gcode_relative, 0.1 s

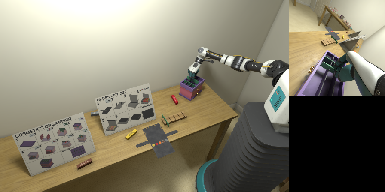R 392 -576 949, 4 9 -99, 62 78 10, 0, tips 15 40 124, 24 53 125, 7 53 125, -10 43 56, -22 41 51. Base. Camera 640 740 1981, 10 -71 -69, -99 -12 -2

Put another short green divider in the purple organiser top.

G91 G1 X-0.2 Y0.4 Z-1.1 A-0.4 B-0.4 C0.0 S0.0
